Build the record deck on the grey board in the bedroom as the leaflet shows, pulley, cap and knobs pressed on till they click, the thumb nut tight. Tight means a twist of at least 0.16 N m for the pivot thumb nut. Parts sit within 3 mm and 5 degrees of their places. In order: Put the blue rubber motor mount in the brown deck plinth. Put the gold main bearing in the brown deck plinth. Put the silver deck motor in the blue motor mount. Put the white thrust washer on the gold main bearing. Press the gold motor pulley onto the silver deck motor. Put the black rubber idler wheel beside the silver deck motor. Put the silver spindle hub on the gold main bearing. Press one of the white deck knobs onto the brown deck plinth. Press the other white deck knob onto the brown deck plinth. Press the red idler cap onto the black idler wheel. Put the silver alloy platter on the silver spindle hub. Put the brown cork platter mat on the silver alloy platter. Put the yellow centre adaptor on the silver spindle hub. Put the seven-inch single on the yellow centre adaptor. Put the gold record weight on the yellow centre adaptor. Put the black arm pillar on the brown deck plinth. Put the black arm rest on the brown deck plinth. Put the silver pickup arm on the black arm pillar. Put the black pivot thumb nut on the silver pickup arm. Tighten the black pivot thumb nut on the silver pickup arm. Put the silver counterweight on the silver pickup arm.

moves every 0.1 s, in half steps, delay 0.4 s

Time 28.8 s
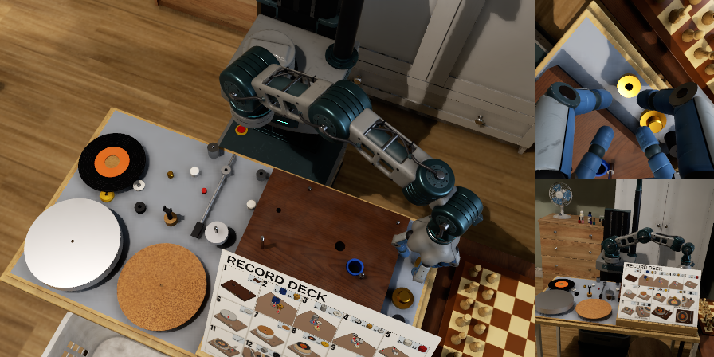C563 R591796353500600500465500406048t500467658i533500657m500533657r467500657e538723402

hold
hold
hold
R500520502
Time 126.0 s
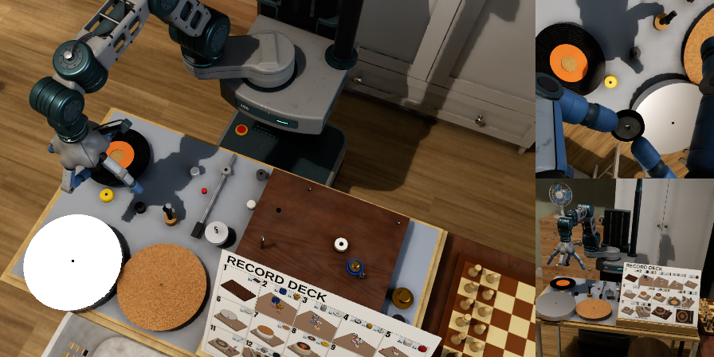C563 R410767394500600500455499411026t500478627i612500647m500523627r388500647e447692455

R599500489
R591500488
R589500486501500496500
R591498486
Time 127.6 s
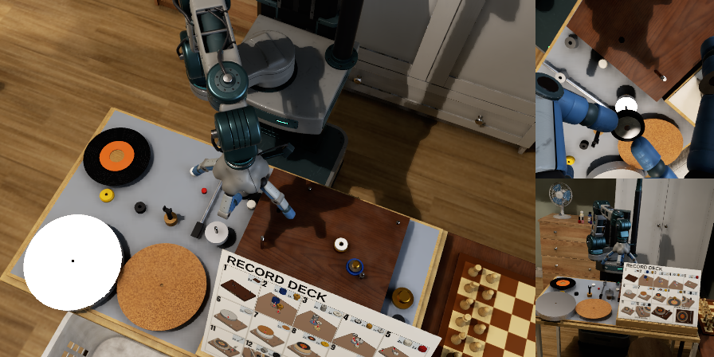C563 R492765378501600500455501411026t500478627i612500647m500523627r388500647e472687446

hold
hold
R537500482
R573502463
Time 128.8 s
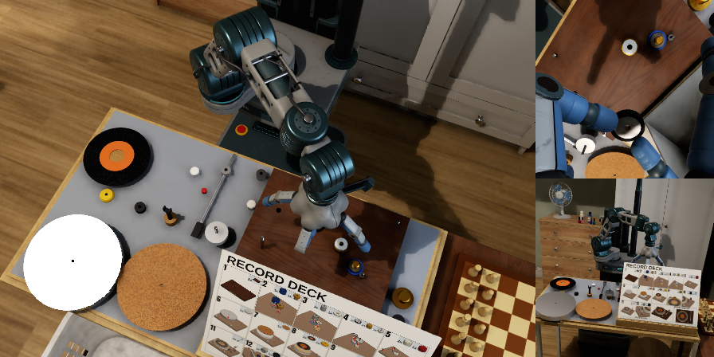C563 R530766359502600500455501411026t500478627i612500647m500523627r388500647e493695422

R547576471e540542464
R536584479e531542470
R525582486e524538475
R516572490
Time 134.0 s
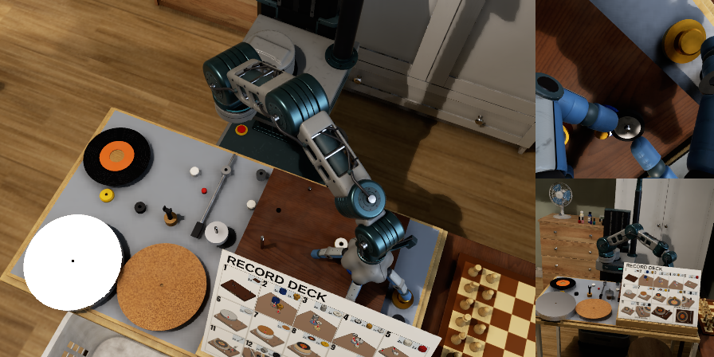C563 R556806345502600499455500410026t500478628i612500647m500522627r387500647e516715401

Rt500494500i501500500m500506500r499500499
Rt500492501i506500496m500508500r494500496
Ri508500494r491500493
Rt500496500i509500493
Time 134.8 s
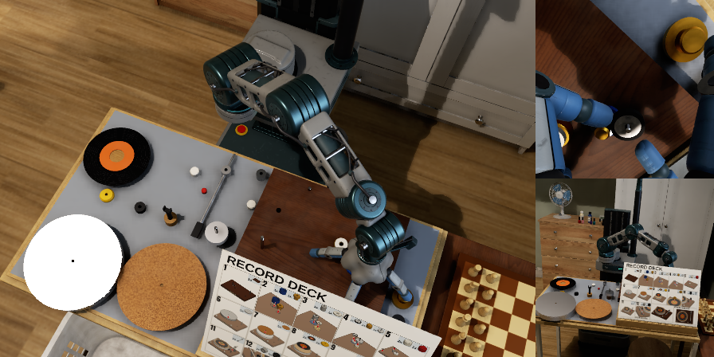C563 R556806345502600499455500411041t500470628i616500645m500530628r383500644e516715401

R502456500i501500499
R502448502
R498452502
R498472500
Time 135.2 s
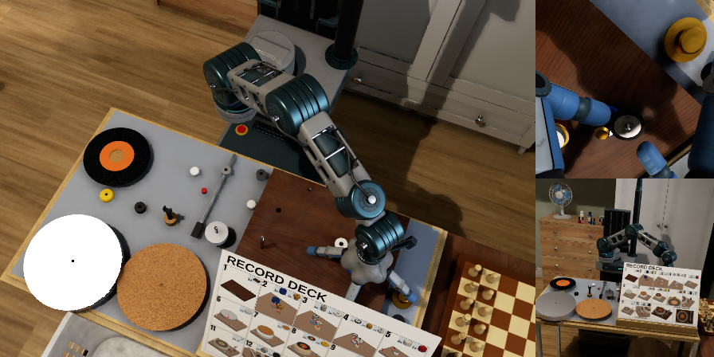C563 R556806345502600499455500411044t500468628i623500639m500531628r376500639e516715401

hold
R500500500
hold
Rt500500501m500501501
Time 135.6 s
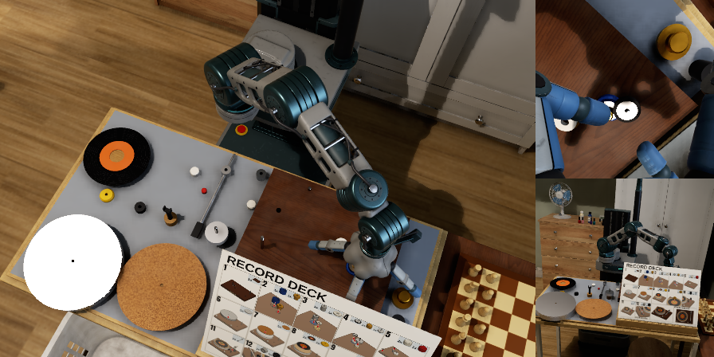C563 R556796346502600499455500411044t500468628i624500638m500531628r376500638e515711403

Rt500493511i495500504m500508511r505500504
Rt500475525i485500511m500528526r514500511
Rt500456528i475500516m500550529r524500516
Rt500447518i474500516m500550521r526500516
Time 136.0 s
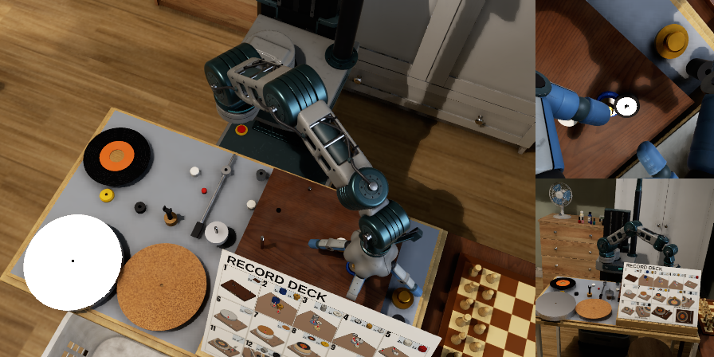C563 R556795346502600499455500411044t500468628i624500638m500531628r376500638e515711403

hold
Rm500521499
Rt500494499
hold
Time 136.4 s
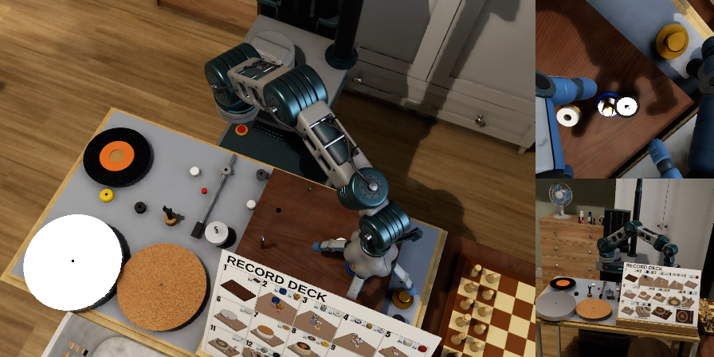C563 R556795346502600499455500411090t500445652i612500647m500554651r387500647e515711403

R498492500t500507500i492500500m500494500r508500500
R496468501t500512500i488500500m500488500r513500500
R487446506t500512500m500488500
R457440518500504500500t500511499i490500499m500489499r510500499
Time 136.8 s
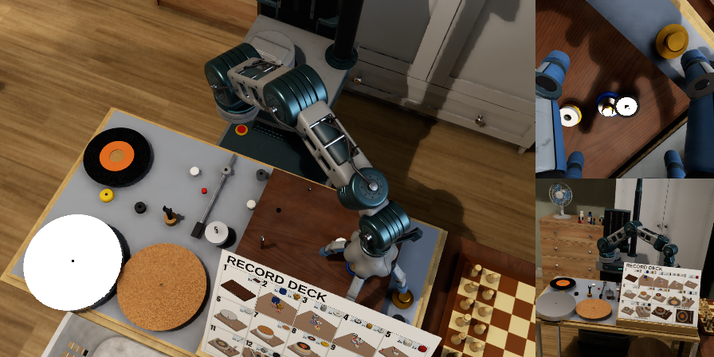C563 R556795346502600499455500411161t500407658i594500658m500592658r406500658e515711403

R425450527500510500500t500511500i489500500m500489500r510500500
R400470529502512500500t500511500i489500500m500489500r511500500
R394490530502512500500t500512500i488500500m500488500r511500500
R394504534502512500500t500512500i489500500m500489500r511500500
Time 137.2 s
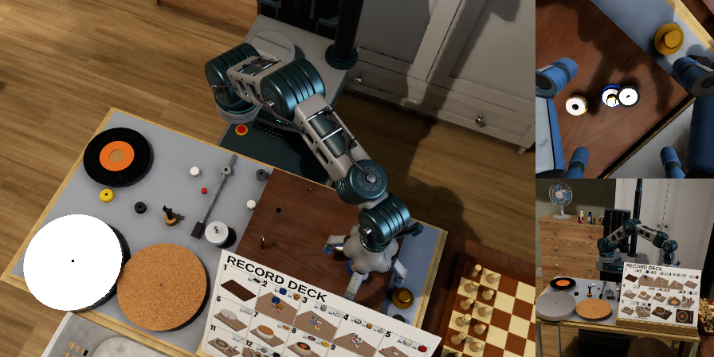C563 R555789346502600499455500411147t500417658i584500658m500583658r417500658e513708405

R391504538502512502500t500511500i489500500m500489500r511500500e430484548
R391500538502512502500t500512500i489500500m500488500r511500500e434484546
R393498538502512500500t500512500i489500500m500488500r511500500
R395494538502512500500t500512500i488500500m500488500r511500500
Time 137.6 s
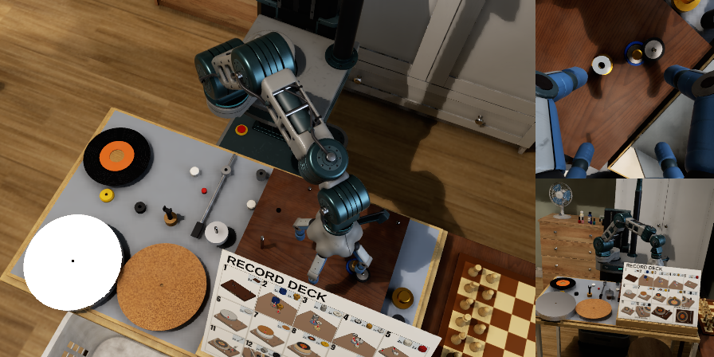C563 R534782353502600498447500415118t500433658i570500658m500569658r430500658e500700414

R391490540502512502500t500511500i488500500m500488500r512500500
R385490535502512502500t500505500i488500500m500489500r512500500
R386498529502512500500t500504500i495500500m500495500r505500500
R397512523502514500500i494500500m500496500r506500500
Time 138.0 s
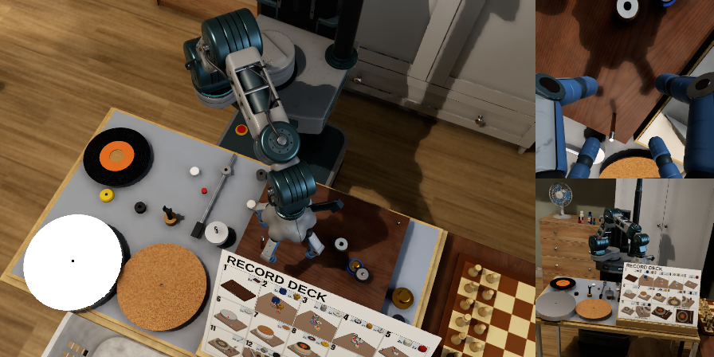C563 R513782360502600499441500419093t500445658i560500658m500558658r440500658e485696424

R412524519502512502500t500505499i495500499m500495499r505500499
R435540516502506502500t500510498i486500497m500486497r514500497
R455550515t500500499i499500500m500499500r502500500
R472548512t500497500
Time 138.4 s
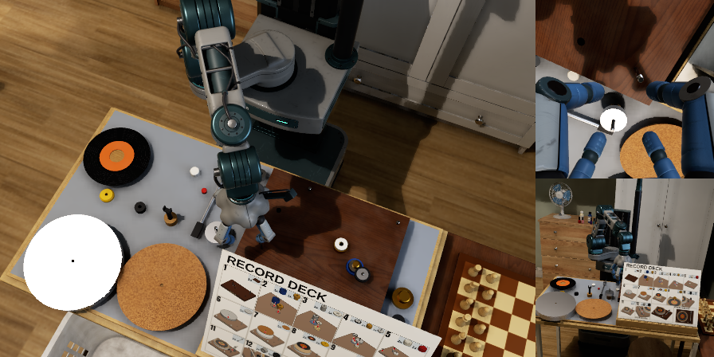C563 R487781368501600499433500426072t500455658i547500658m500546658r453500658e474692434

R485540508i505500501r495500501
R493526505t500498501
R498512502
R500504500
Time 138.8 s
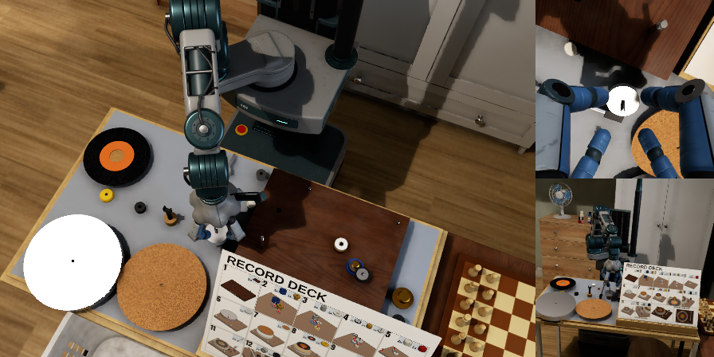C563 R474790372500600500430500429059t500460656i539500657m500538657r461500657e468692436

hold
R500500500
hold
R500504500
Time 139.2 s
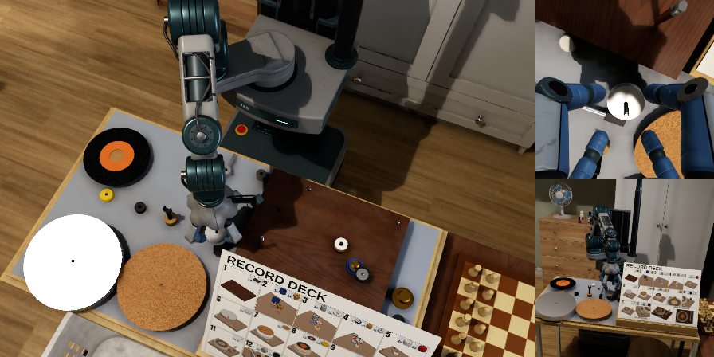C563 R473795372500600500430500429067t500457657i543500657m500543658r457500657e468694435

R496516499
R496528497
R496532497
R498534498
R498532500e498516490
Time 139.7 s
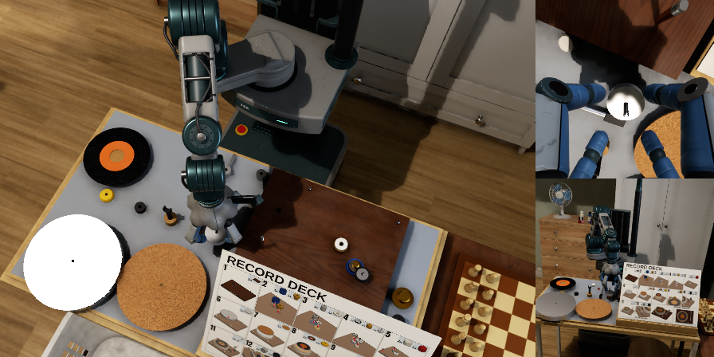C563 R473795372500600500430500429067t500457657i543500657m500543658r457500657e468694434

R500528500
R500516500
hold
hold
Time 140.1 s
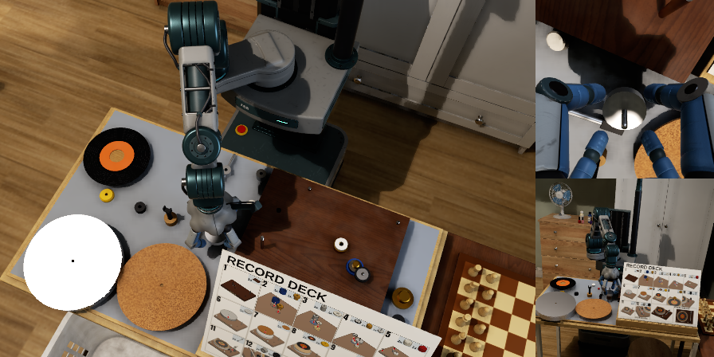C563 R472803372500600500430500429067t500457657i543500657m500543658r456500657e468696431

Rt500507500i493500500m500492500r507500500
Rt500502500i498500500m500497500r502500500
Rt500505499i492500498m500492498r508500498
Rt500505500i495500500m500494500r505500500
Rt500505500m500495500
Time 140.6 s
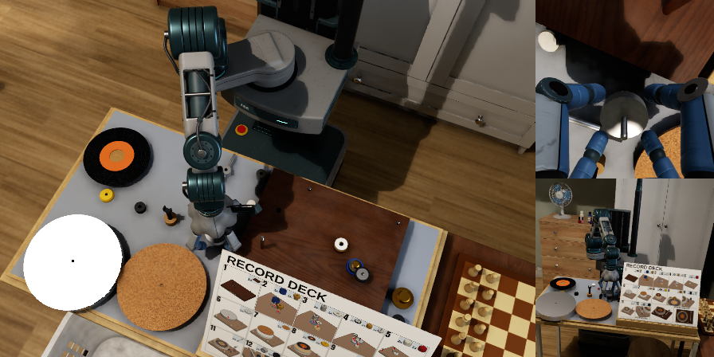C563 R472806372500600500430500429067t500457657i543500657m500543658r456500657e468698430

Rt500499501i502500501m500497501r503500501
Rt500498500m500502500r500500501
Rt500505498i494500498m500494498r505500498
Rt500510497i487500496m500488496r511500496
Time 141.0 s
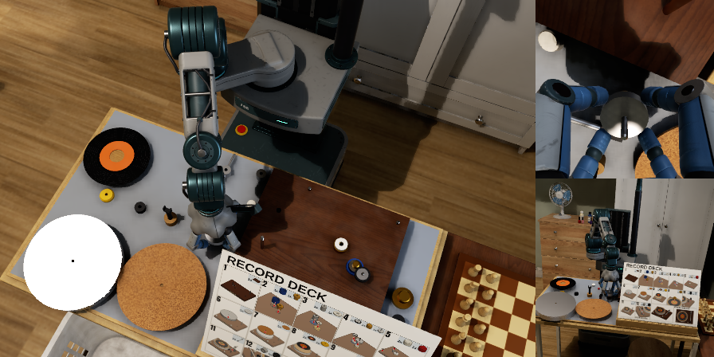C563 R472806372500600500430500429055t500462657i537500657m500536657r463500657e468698430

Rt500513496i483500494m500483494r515500494
Rt500511497
R500492500i485500495
R500468498
R506442499
R531426507
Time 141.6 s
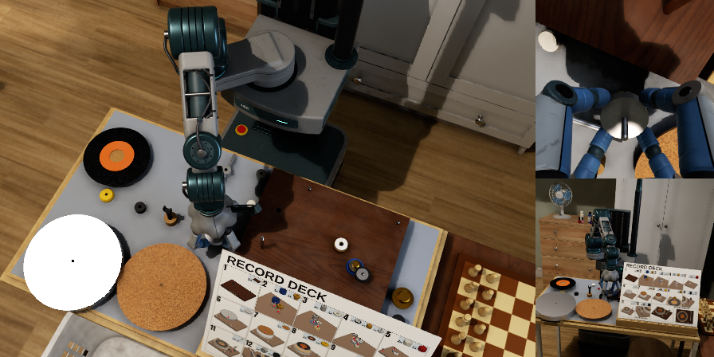C563 R472806372500600500430500429051t500464657i536500657m500534657r466500657e468698430

R558428515
R585452523500498500500
R603478530502496500500
R611492531502496500500
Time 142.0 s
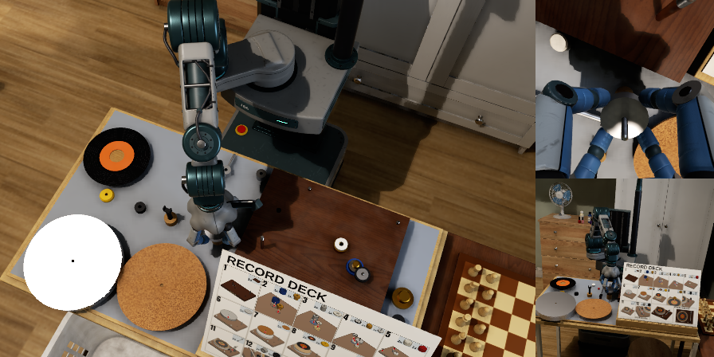C563 R472800372500600500430500429051t500464657i536500657m500534657r466500657e468696433

R613496528500496500500
R613496516500494498500
R609494499
R607494478500494500500
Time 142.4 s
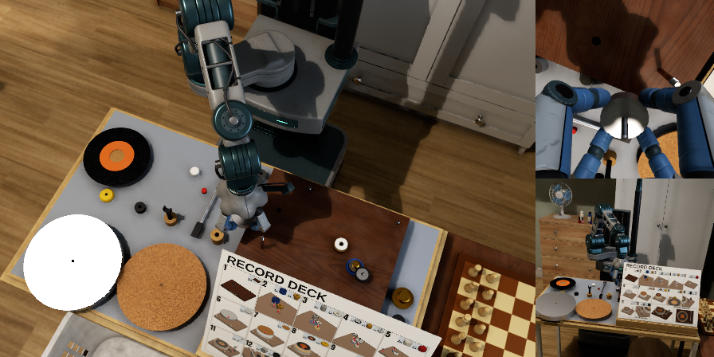C563 R492789377500600500431500427051t500464657i536500657m500534657r466500657e473691439

R603494461500494500500
R595492450e557530444
R586492444500496498500
R574494451
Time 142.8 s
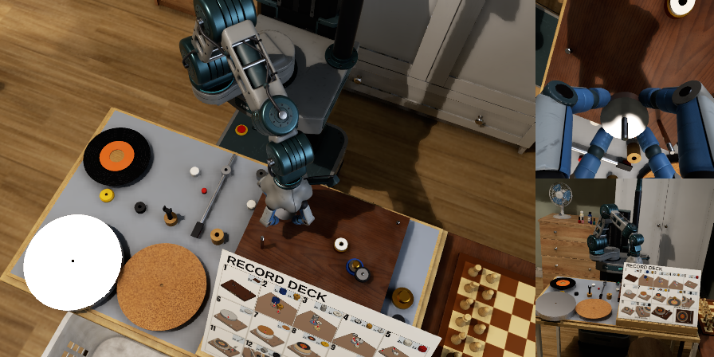C563 R515788379500600500434500425051t500464657i536500657m500534657r466500657e482691436

R565502459498496500500
R549514473
R532522487
R519518495
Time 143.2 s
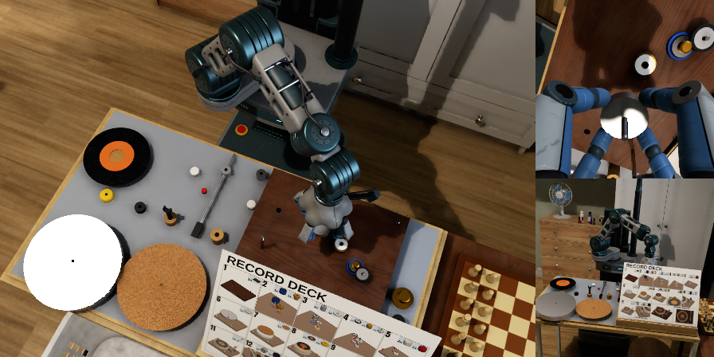C563 R535786369500600501436501423051t500464657i536500657m500534657r466500657e494696425

R512512498
hold
hold
hold
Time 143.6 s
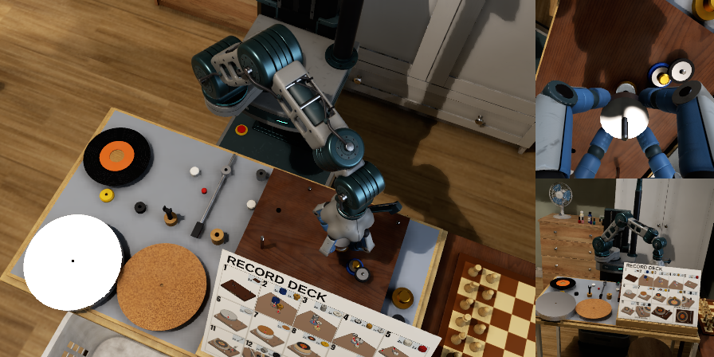C563 R544790364500600500437500422051t500464657i536500657m500534657r466500657e503700418

Ri485501495r512501496
hold
R500500500
R500502500
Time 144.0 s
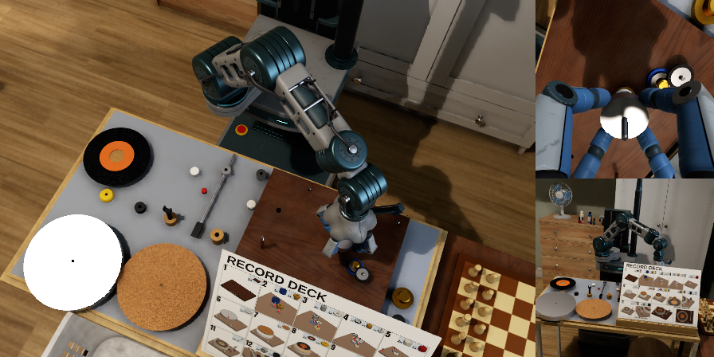C563 R545791363500600500437500422051t500464657i536500657m500534657r466500657e504701417

R500504500
R500504500
R500506500
R500506500
R500506500
R500510500
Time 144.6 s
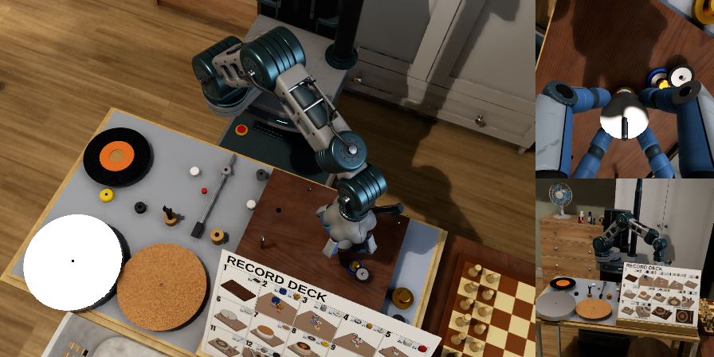C563 R545791363500600500437500422051t500464657i536500657m500534657r466500657e504701417

R500500500
hold
hold
R500498500
hold
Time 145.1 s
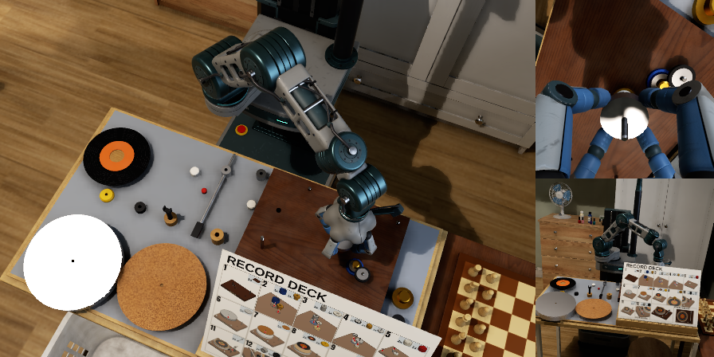C563 R545792363500600499437500422050t500464657i536500657m500533657r466500656e504701417

hold
R500496500
R500494500
hold
R498502500
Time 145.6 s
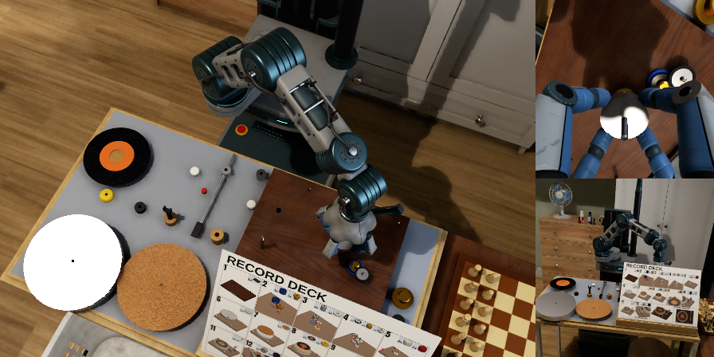C563 R546792363500600500437500422051t500464657i536500657m500533657r466500657e504701417

R500506500
R502508500
R502508500
R500510500i485501495m499485494r512501496
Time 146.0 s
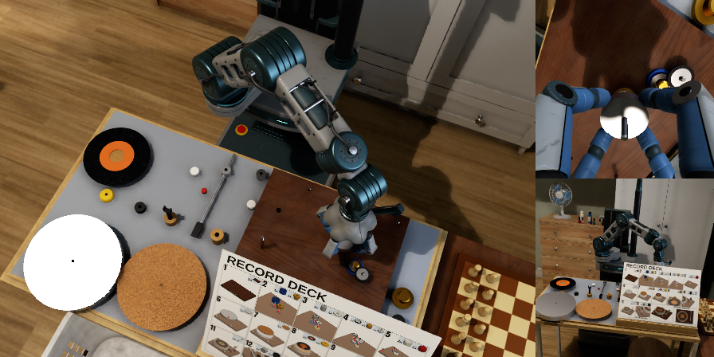C563 R546791363500600500437500422051t500464657i536500657m500533657r466500657e504701417

R500510500i485501495m499484494r512501496
R500510500i485501495m499485494r512501496
R500512500i485501495m499485494r512501496
R500510500i485501495m499485495r512501497
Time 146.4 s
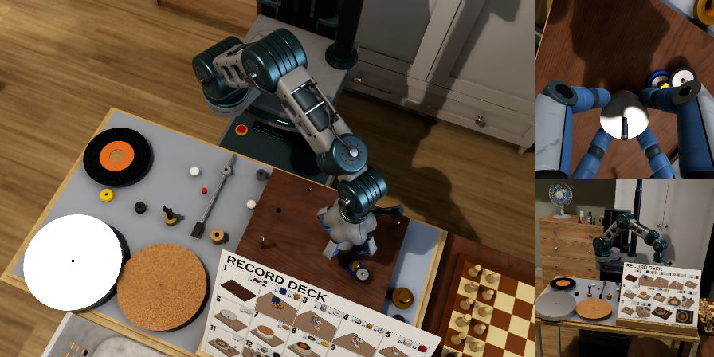C563 R546793363500600500437500422051t500464657i536500657m500533657r466500657e505702416

R500510500i485501495m499485495r512501497
R500510500i485501495m499484494r512501496
R500510500i485501495m499484494r512501496
R500510500
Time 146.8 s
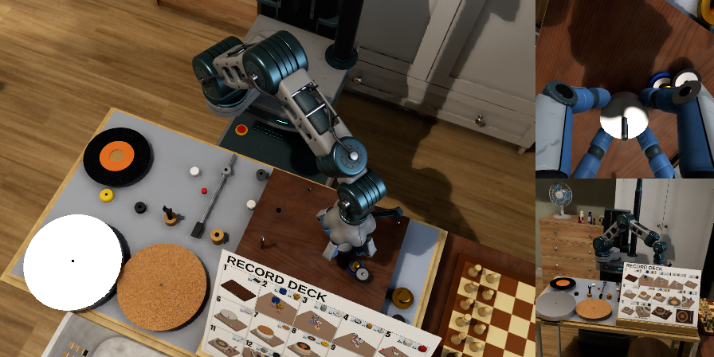C563 R546795363500600500437500422051t500464657i536500657m500533657r466500657e505702416

R502508500t500506498i491501497m499490497r507501498
R502504500t500501500i498500500m500498500r501500500
Rt500498500i502500500m500502500r498500500
Rt500496500i504500500m500504500r496500500
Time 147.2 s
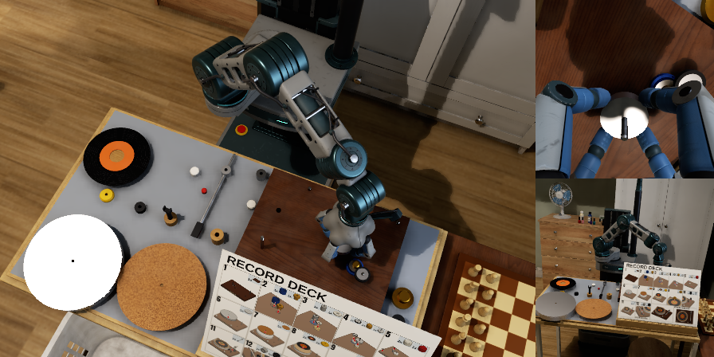C563 R546798363500600500437500422051t500464657i536500657m500534657r466500657e506703415

Rt500495500i506500500m500507500r493500500
Rt500495500m500507500r493500500
Rt500497500i503500500r495500500
R498500500t500499500r498500500
hold
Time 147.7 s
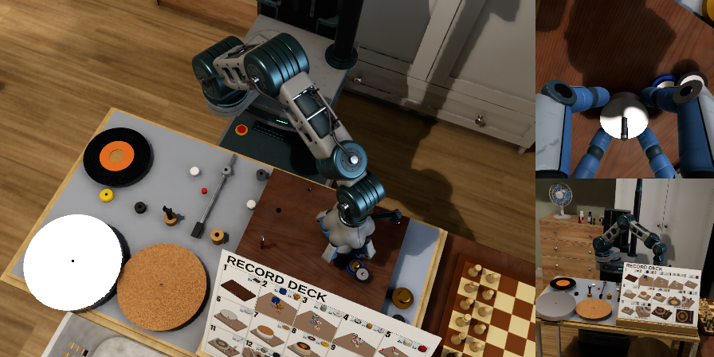C563 R546799363500600500437500422054t500462657i537500657m500535658r464500657e506703415

hold
hold
R500486500
R500474500
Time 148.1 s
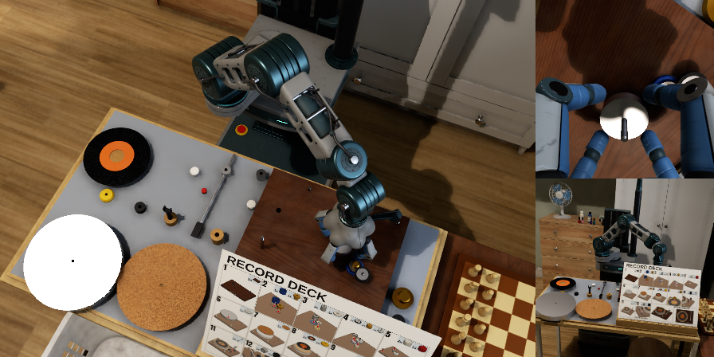C563 R546799363500600500437500422066t500457657i542500657m500543657r457500657e506703415

R500478500
hold
hold
hold
Rt500497501i505500502m500502501r496500501
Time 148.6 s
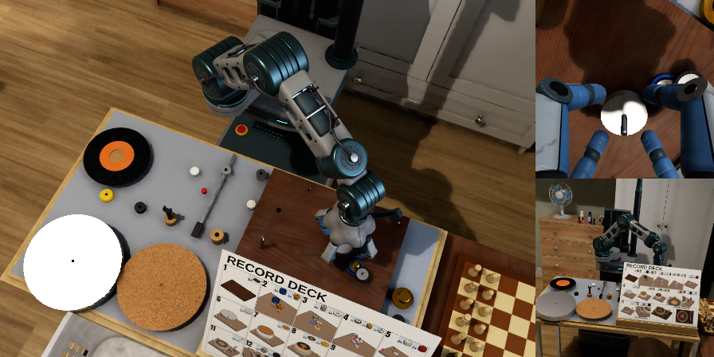C563 R546796363500600500437500422066t500457657i542500657m500543657r457500657e505702416

Rt500485504i521500504m500515504r479500503
Rt500469504i551500499m500533504r449500499
Rt500459501i568500486m500540501r434500488
Rt500463496i562500479m500539496r445500484
Ri539500480r466500484
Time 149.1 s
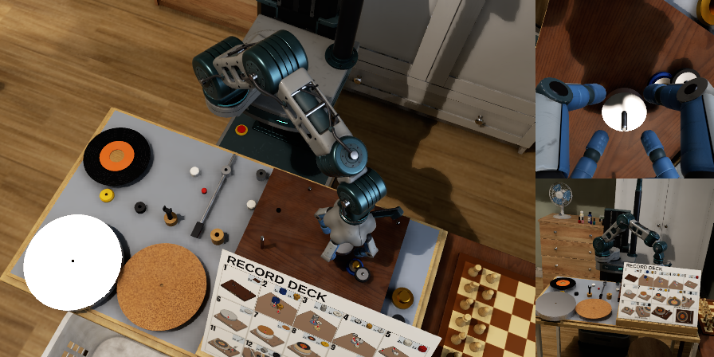C563 R546795363500600500437500422069t500456658i544500658m500544658r456500658e505702416

Rt500490497i518500487r479500486
Ri508500493
Rr492500494
R497488504t500512500i502500498m500488500r496500497
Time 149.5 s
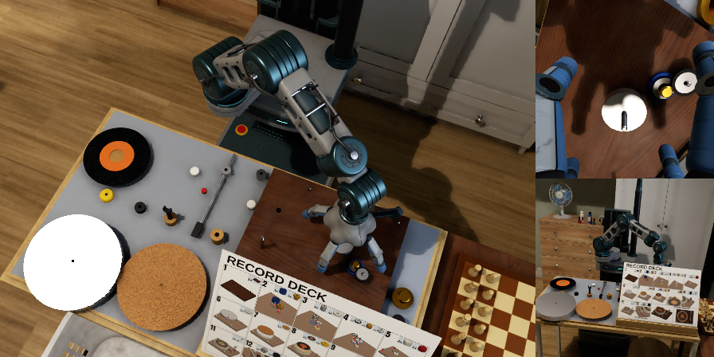C563 R546795363500600500437500422145t500416660i605500652m500580661r398500653e505702416

R496464512
R483456534500498498500t500511500m500488500
R462468565499496496500t500511499m500489499
R446482585497494493500t500511500m500489500
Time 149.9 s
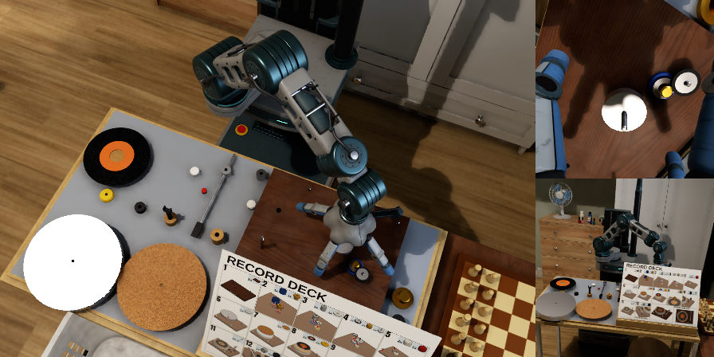C563 R546795363500600500437500422161t500406657i624500638m500593657r377500639e505702416

R443488592497494493500t500511500m500489500
R436494587497494493500t500512500m500488500
R423498577497494493500t500512500m500488500
R409502563497494493500t500512500m500488500
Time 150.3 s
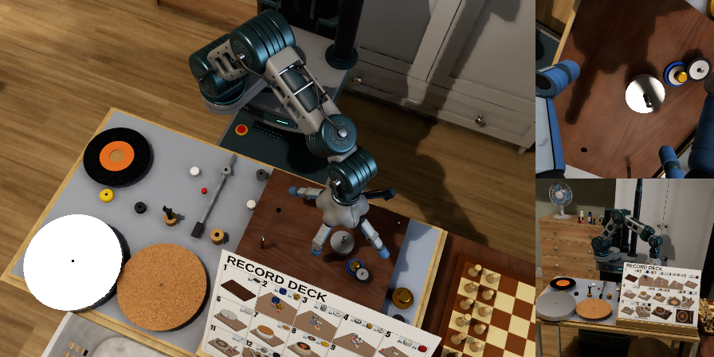C563 R542789370502600499438500421140t500420658i624500638m500580658r376500638e499697423

R402504545497494493500t500512500m500488500
R396504528497494493500t500512500m500488500
R393506514497494493500t500512500m500488500
R402520503497494493500t500512500m500488500
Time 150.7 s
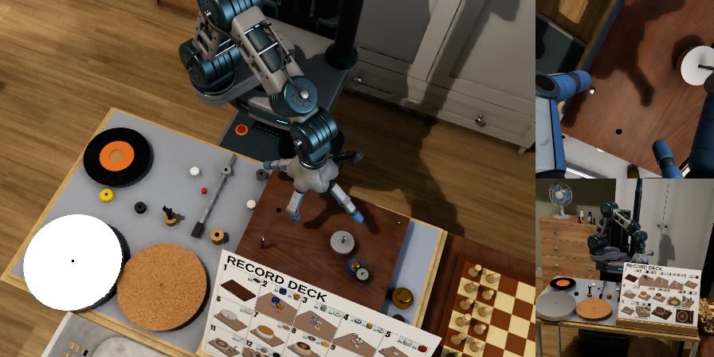C563 R528787388507600495442500419111t500436658i624500638m500566658r376500638e484689441

R419538498499494496500t500512500m500488500
R440552495498496498500t500512500m500488500
R462554496t500512500m500487500
R480550497t500512500m500487500
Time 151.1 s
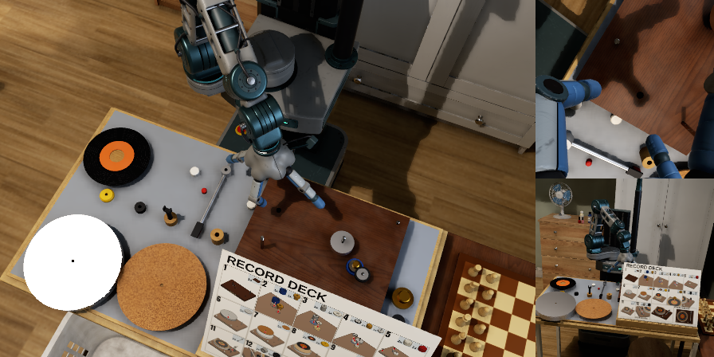C563 R504788395513599492446500416080t500452658i624500638m500551658r376500638e471686455

R492542497t500506500m500487500
R499530496t500506500m500494500
R500516498t500501500e501510492
R502508498t500508497i498500502m500491496r501500501
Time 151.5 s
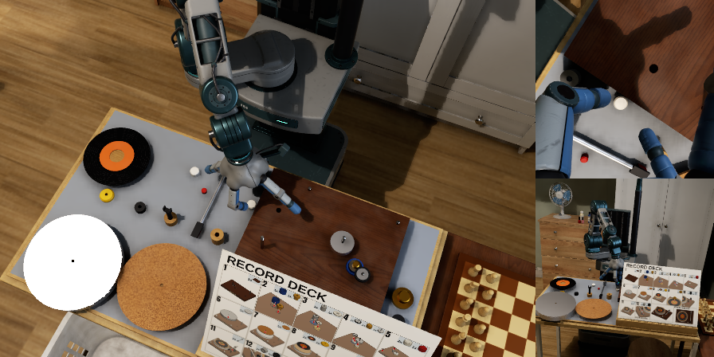C563 R493799395515598491449501414051t500467658i624500638m500537658r376500638e468687453

R500502500t500501499i500500501m500498499r501500500
Rt500506498i497500502m500491497r502500501
Rt500508497i495500504m500487495r505500504
Rt500511495i493500506m500483492r507500505
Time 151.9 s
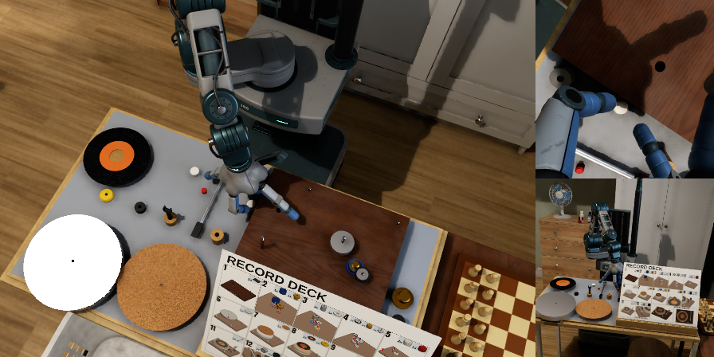C563 R493805394515598491448500414037t500473658i624500638m500528658r376500638e469689449

R500510502t500495502i503500498m500506503r499500499
R499526504
R499536504r494500496
R500538502
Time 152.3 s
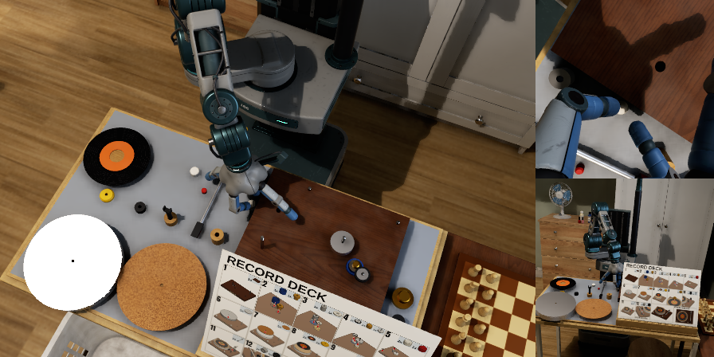C563 R493805394515598491448500414017t500481654i621500641m500517654r379500640e469690449

R500528502
R500512502
hold
hold
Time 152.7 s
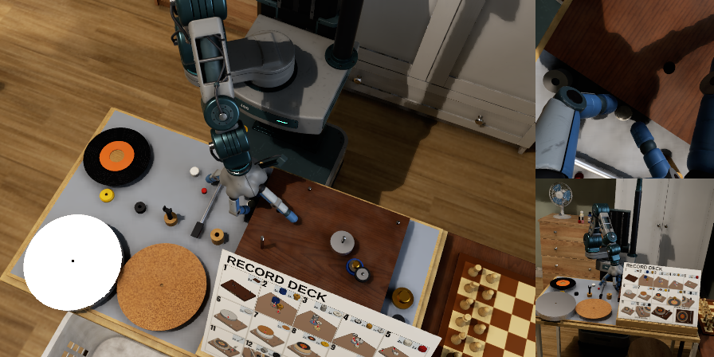C563 R493810394515598491448500414031t500475657i624500639m500525657r377500638e470691446

Rt500510500m500494500
hold
Rt500505500
Rt500504500m500494500
Rt500504498i499500500m500492496r501500501
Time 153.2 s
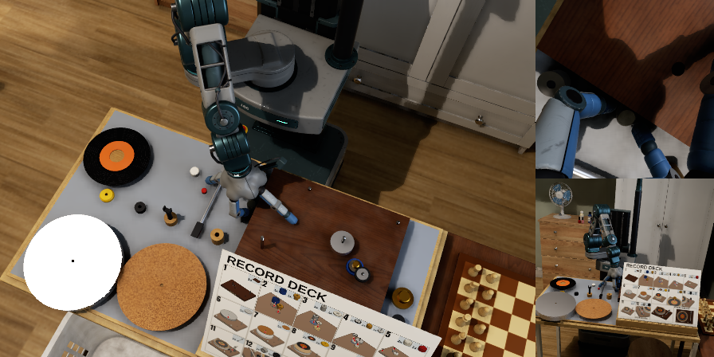C563 R492813395515598491448500414033t500474657i624500638m500526658r376500638e470692443

Rt500510495i496500503m500486492r504500504
Rt500513492i493500506m500480488r507500506
Ri493500505r507500506
Rt500512494i493500505r507500506
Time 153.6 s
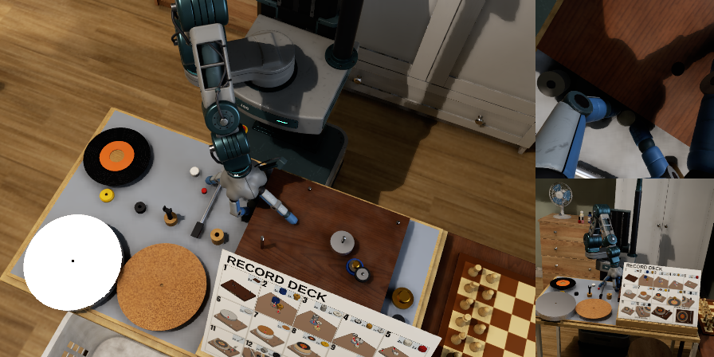C563 R492813395515598491448500414021t500481658i624500638m500521658r376500638e470692443

R500502500i493500505r507500505
Ri493500505r507500505
hold
Ri493500505m500481490r507500505
